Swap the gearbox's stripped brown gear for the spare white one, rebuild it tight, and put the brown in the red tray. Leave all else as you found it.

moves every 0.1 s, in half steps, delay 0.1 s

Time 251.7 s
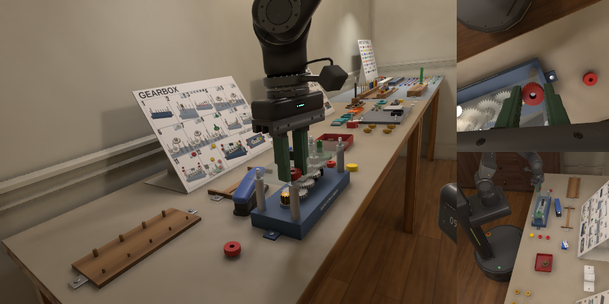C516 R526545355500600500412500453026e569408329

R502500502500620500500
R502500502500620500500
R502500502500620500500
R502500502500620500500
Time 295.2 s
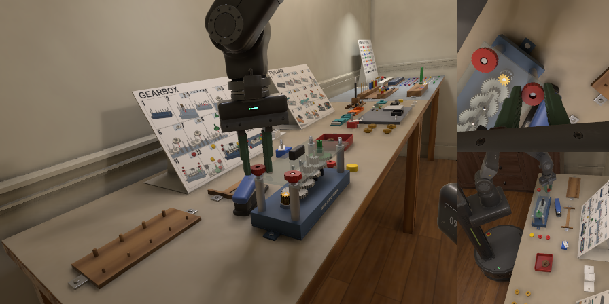C516 R513545366500600500400500503026e560413335

R502500502500620500500
R502500502500620500500
R502500502500620500500
R502500502500612500514
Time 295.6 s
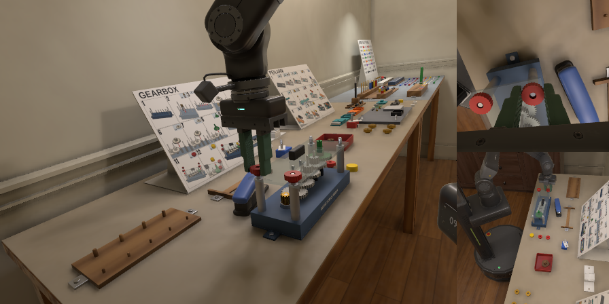C516 R513545366500600500439500579026e560413335

R504500502500576500509
R504500502500536500500
R504498502500512500500
hold
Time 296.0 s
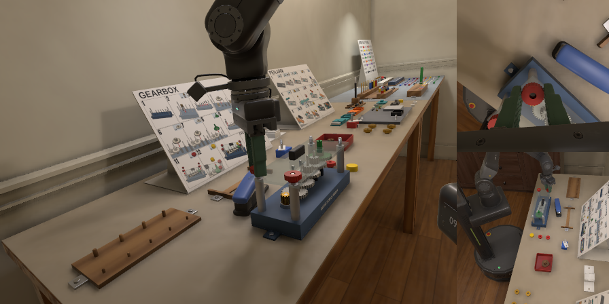C516 R513545366500600500482500598030e560413335

R502500500
hold
hold
hold
R502498500500450500500
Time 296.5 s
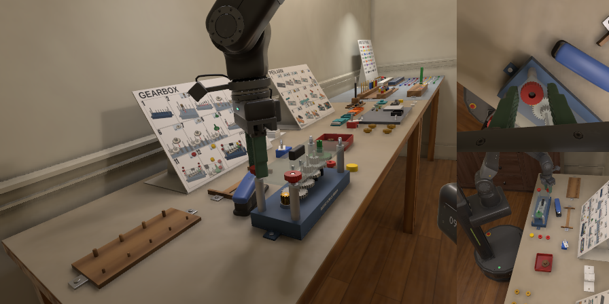C516 R513545366500600500483500598035e560413335

R502498500500402500500
R500498498500382500500
R500498498500380500500
R502498500500380500500
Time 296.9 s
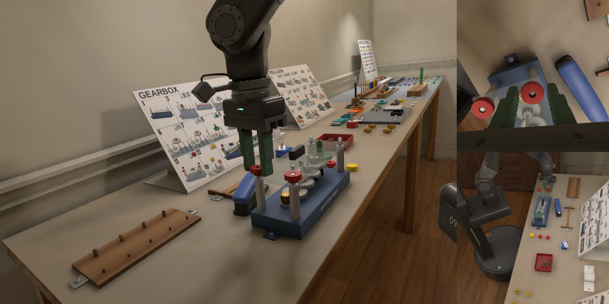C516 R513545366500600500432500573035e560413335

R502500500500380500500
R502500500500380500500
R502498498500380500500
R502498500500380500500
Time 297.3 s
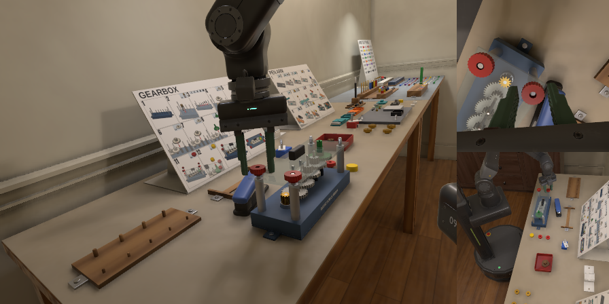C516 R513545366500600500400500493035e560413335

R502498500500380500500
R502500500500382500500
R502500498500382500500
R502500498500380500500
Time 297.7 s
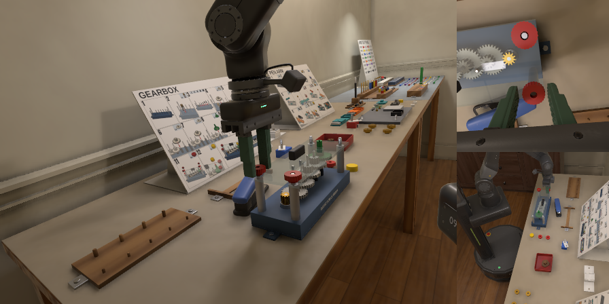C516 R513545366500600500442500418035e560413335

R502498500500380500500
R502498500502380500500
R502498500502380500500
R502498498500380500500
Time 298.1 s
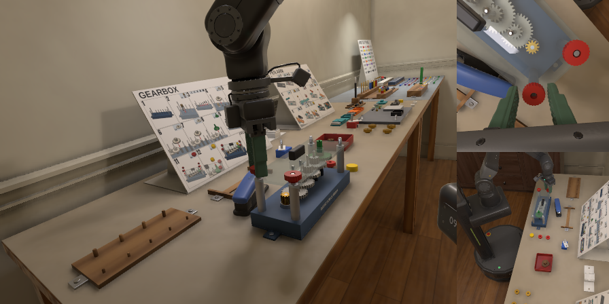C516 R513545366500600500527500404035e560413335

R502498500500380500500
R502500500500380500500
R502500500500380500500
R500498498500380500500
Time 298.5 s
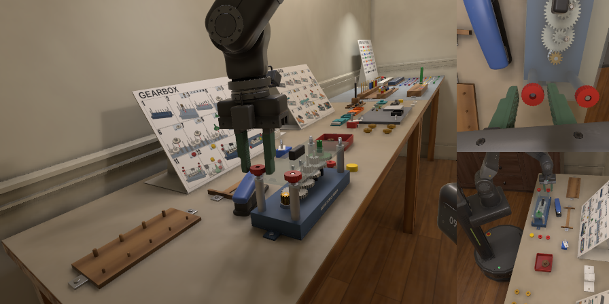C516 R513545366500600500592500461035e560413335

R502498498500380500500
R502498500500380500500
R502500500500388500480
R502500500500424502500
